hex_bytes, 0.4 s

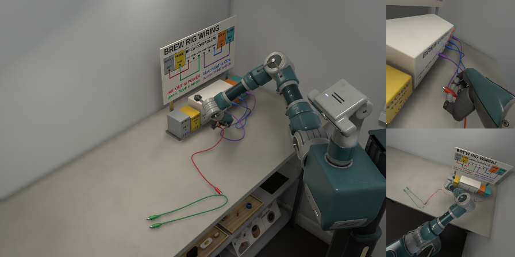R 105 1122 1442, -14 98 15, 72 0 70, 2, tips 20 34 106, 18 57 108, 6 45 62, -10 43 55, -22 42 51. Base. Camera 1161, -1 62 79, 100 1 0

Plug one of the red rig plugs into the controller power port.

9A57E885883876D757FFF800800800800800800800800800800800800800800800800800800
